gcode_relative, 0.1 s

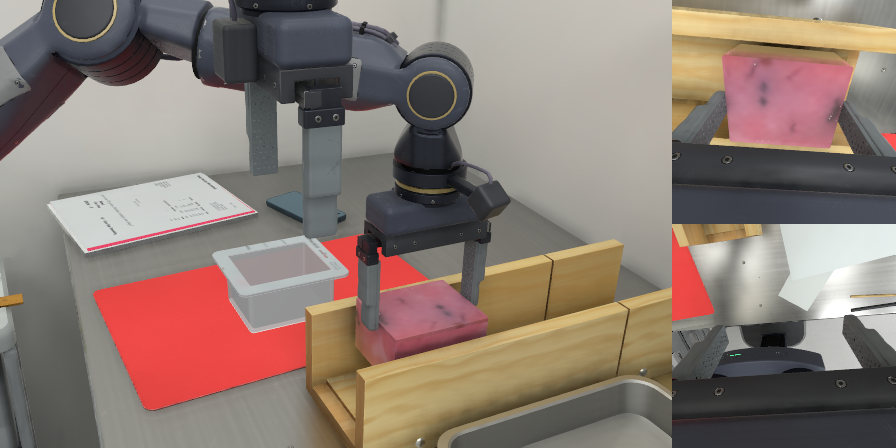R 428 -125 1196, 0 0 -100, 0 -100 0, 110. L 605 -8 1001, 0 0 -100, -100 -4 0, 105. Camera 273 -590 1385, 35 85 -41, 93 -37 1

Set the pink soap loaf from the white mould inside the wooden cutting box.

T2 G91 G1 X-0.7 Y-0.2 Z-7.9 A0.0 B0.0 C0.0 S94.9
